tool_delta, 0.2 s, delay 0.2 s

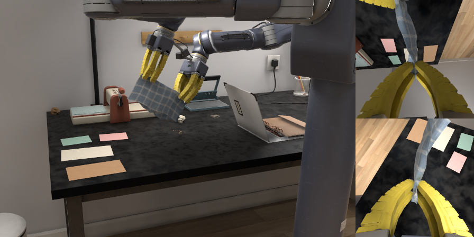R 12 336 1281, -38 81 -44, -65 9 75, 1. L -103 246 1216, -37 92 -15, 38 0 -93, 1. Camera 1256, 0 30 95, 100 0 0

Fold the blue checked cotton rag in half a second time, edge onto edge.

R487468492491474513501 L518518526501522500499
